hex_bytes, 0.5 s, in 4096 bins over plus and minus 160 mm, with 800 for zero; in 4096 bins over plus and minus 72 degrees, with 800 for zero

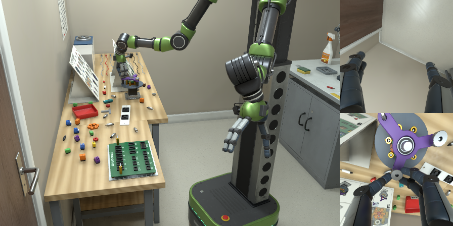R -299 701 2006, 5 100 -5, 57 -7 -82, 15, tips 0 -18 145, 12 18 146, -12 12 146. L 233 515 827, -15 88 -46, 87 33 35, 126, tips 0 75 145, 12 -74 147, -12 -74 147. Base. Camera 1654, 0 43 90, 100 -1 0

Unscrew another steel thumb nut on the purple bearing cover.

7F08087FE80C82062AFFF80080D7FC80080780D800800800800800800800800800000800800800800800800800800800800800800
